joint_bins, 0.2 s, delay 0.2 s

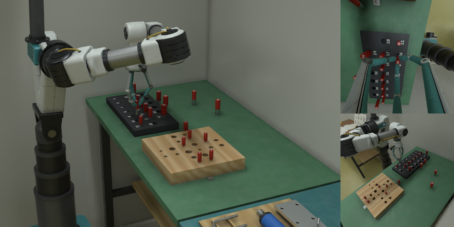R joints 112 38 -101 125 -78 82 111, 352 -62 967, 0 0 -100, -89 46 0, 8, tips 0 -9 198, 10 6 199, -9 5 199. Torso joints 316. Base. Camera -355 -1986 1819, 37 84 -40, 91 -41 0

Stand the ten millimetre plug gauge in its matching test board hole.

131 158 131 135 130 140 108 0 128 128 128 128 128 128 128 128 128 128 128 128 128
